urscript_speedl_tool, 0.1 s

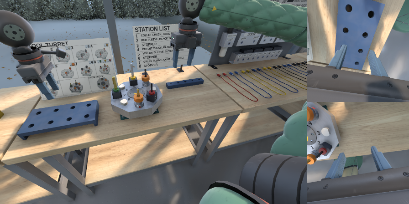R 127 233 528, 0 100 0, 94 0 33, 60. L -385 285 389, 0 100 0, 26 1 -97, 51. Base. Camera 459, 0 65 76, 100 0 0

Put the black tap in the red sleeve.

halt
